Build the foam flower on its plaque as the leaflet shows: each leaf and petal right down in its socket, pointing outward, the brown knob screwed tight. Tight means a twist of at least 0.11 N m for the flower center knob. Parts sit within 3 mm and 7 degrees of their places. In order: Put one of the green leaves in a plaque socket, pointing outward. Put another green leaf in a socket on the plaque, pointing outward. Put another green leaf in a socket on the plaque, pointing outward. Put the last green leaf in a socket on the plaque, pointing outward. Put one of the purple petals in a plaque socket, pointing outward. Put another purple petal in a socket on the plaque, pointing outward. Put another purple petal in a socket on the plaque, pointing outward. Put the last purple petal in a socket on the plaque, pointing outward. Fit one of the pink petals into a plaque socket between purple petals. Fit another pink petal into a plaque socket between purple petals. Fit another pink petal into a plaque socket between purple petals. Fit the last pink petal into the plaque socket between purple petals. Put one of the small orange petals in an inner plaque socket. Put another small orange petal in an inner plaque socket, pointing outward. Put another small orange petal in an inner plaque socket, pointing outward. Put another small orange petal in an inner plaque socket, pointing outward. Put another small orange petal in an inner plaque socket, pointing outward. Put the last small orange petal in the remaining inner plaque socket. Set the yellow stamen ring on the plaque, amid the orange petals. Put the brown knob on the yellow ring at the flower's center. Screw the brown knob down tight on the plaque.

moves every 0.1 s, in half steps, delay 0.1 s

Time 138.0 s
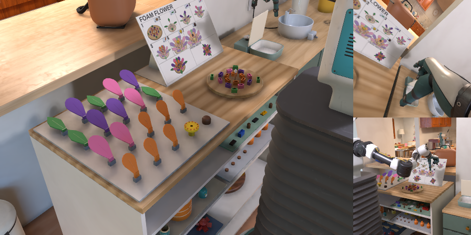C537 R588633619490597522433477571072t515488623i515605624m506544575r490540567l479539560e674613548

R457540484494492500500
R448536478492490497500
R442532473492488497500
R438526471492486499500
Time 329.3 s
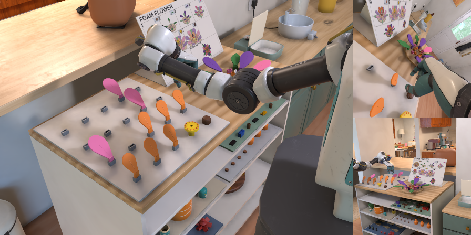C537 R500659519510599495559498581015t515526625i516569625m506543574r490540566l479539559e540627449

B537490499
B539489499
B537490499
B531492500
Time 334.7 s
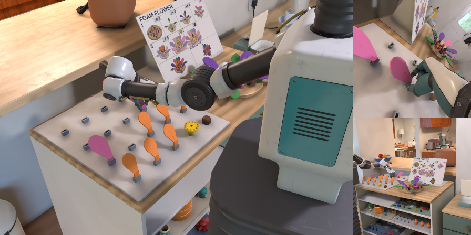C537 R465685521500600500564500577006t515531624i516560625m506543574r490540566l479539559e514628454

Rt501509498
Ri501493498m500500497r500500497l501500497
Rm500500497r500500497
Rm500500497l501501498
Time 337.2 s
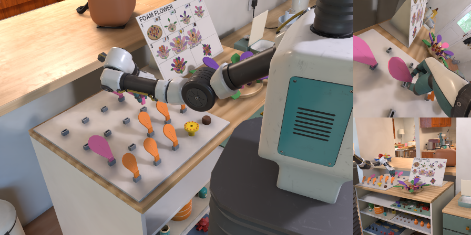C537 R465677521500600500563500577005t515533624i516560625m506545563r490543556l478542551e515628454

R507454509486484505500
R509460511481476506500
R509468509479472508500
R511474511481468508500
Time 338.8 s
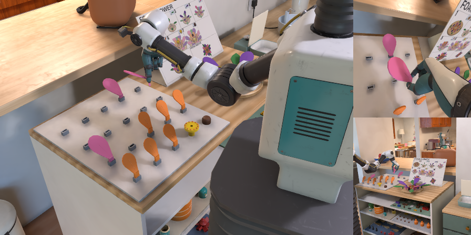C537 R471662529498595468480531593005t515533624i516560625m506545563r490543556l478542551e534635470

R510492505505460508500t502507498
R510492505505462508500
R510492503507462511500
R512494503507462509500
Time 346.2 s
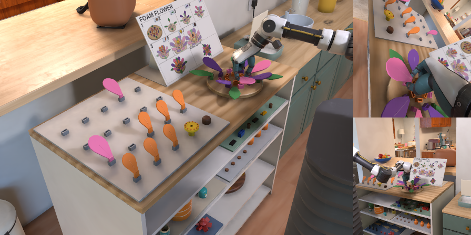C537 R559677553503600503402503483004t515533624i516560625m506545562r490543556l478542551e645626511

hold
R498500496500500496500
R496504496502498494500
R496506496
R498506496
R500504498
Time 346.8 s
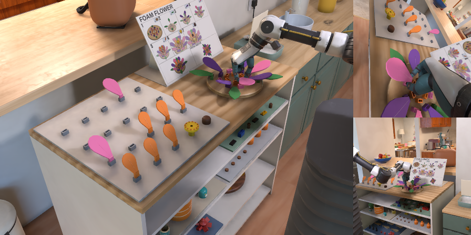C537 R559678553505600504402506482004t515533624i516560625m506545562r490543556l478542551e643628510

R500502498498500500500
R498500498494500501500
R500500498490500503500
R500500502484500505500
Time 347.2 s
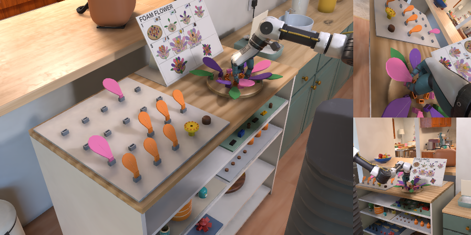C537 R559679553505600502402505482004t515533624i516560625m506545562r490543556l478542551e642629509

R503502508478498504500t502508498
R501502510473498506500
R501500508475500506500
R502498502484500503500
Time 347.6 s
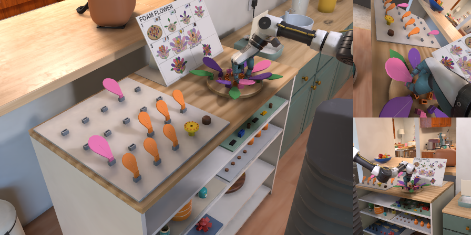C537 R559680554502599488402500480004t515533624i516560625m506545562r490543556l478542551e637628511

hold
hold
hold
hold
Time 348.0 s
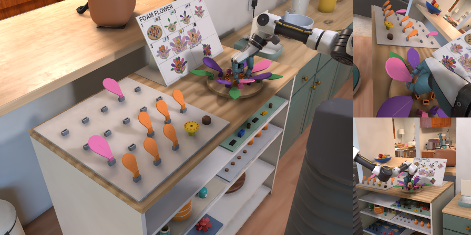C537 R559680554501598481402497480004t515533624i516560625m506545562r490543556l478542551e635627512

R500502498500498502500
R500506498500494502500
R502508496
R500506498
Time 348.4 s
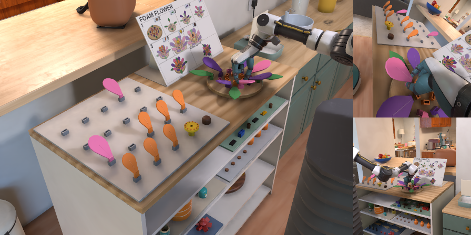C537 R559681554500598480402496479004t516533624i516560625m506545562r490543556l478542551e634627512

R500504498
R500502496
R500500496
hold
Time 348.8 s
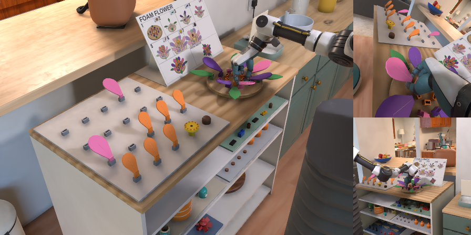C537 R559683554500598480403496478004t516533624i516560625m506545562r490543556l478542551e633628511

hold
Rt501506499i500494499
Rt500502500i500498500
Rt500499500i500501500
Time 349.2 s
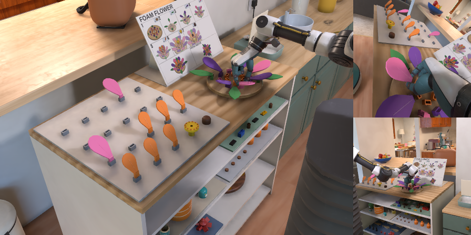C537 R559683554500598481403496478005t515533624i516560626m506545562r490543556l478542551e633628511

Rt500497500i500503500
Rt500495500i500505500
Rt500493500i500507500m500499505r500498503l500499504
Rt500494500i500505500m500499504r500499503l500499503
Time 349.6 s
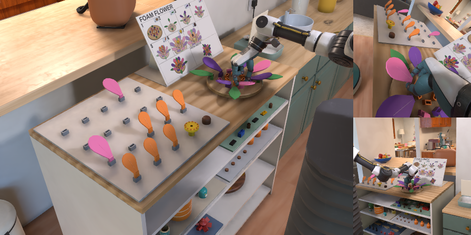C537 R559683554501598480403496478011t515529624i516564626m506545563r490543556l478542551e633628511

Rt500497500i499503500m500499509r500498507l501498505
Rm500500506r500500504l500500503
Rt500501500m500500506r500500503l500500503
R500494498m500500502r500500502l500500503
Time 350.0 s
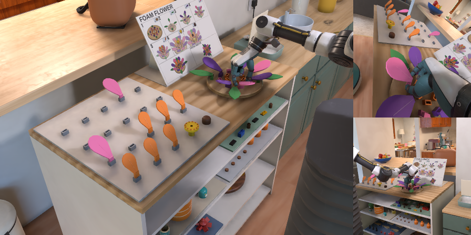C537 R559683554500598480403496478017t515525624i515569626m506543571r490541562l478540556e633628511

R500482502m500500502r500500502l500500502
R500466504r500500502l501500501
R500450506r500500502l501500501
R497440508r500499501
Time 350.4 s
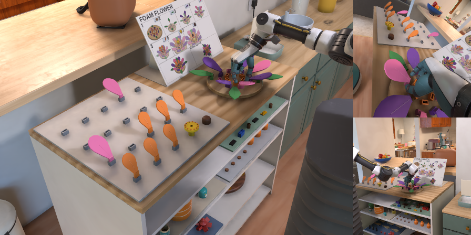C537 R559679555500598481403496478016t515526624i515569626m507543574r490541565l478540558e633627512

R493428509506498499500r500499501l500499501
R485422507512498499500
R476426502522496498500
R468440495530496497500
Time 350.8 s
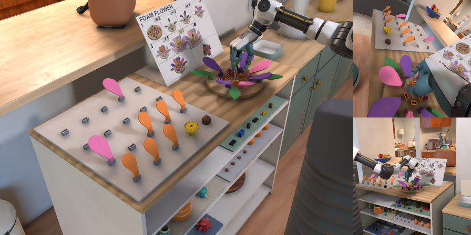C537 R557666558501599486403498477016t515526624i515569626m507543574r490540566l478539560e634622515

R465462489534496497500
R469482485532496499500
R475494486526496500500
R483496489520498502500
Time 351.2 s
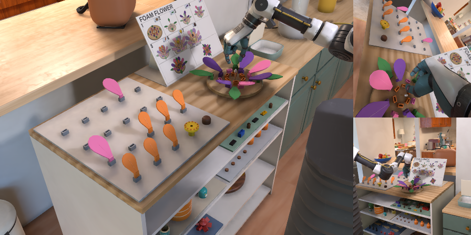C537 R550660557503600508404505474016t515526624i515569626m507543574r490540566l478539560e633624514

R489496491512500501500
R497496494506500500500
hold
hold
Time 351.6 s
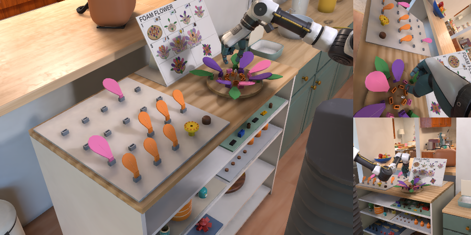C537 R548659556502599516404506474016t515526624i515569626m507543574r490540566l478539560e633627512

hold
B500500503
B501501510
B502502521
B502504533
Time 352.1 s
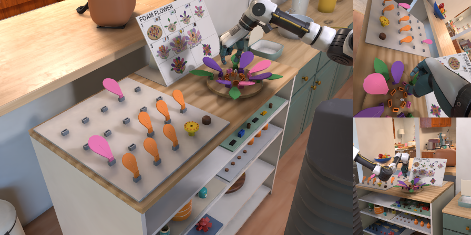C537 R547659555502599516404506473016t515526624i515569626m507543574r490540566l478539560e632627512

B503505545
B503505554
B504506562
B504507569
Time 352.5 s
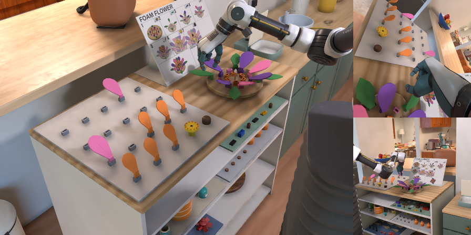C537 R522659542500599516409506459016t515526624i515569626m507543574r490540566l478539560e616627512

B505508573
B505508578
B505508578
B505508578
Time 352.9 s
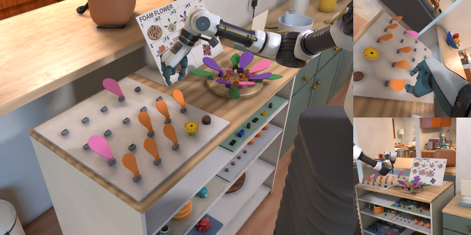C537 R490659516496599515421506440016t515526624i515569626m507543574r490540566l478539560e589627508

B505508576
B505508573
B504507568
B504506560
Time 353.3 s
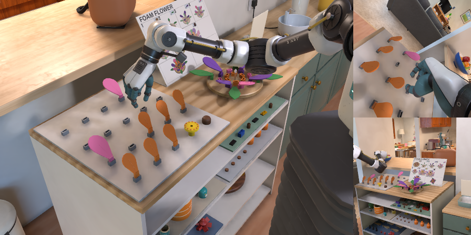C537 R465659483493599514436506423016t515526624i515569626m507543574r490540566l478539560e562627498

B503505551
B503505542
B502503530
B501502519
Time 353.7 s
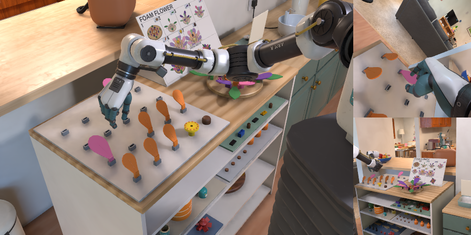C537 R453659460491599513448506415016t515526624i515569626m507543574r490540566l478539560e546627487

B500501508
hold
hold
hold
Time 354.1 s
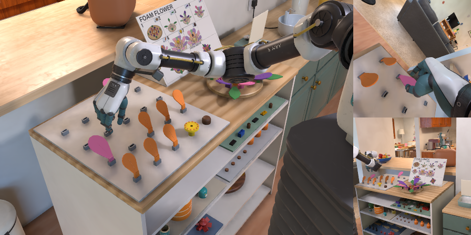C537 R451659456491599513450506414016t515526624i515569626m507543574r490540566l478539560e542627484

hold
R495490490501506506500
R488488481505512512500
R480498472504518518500
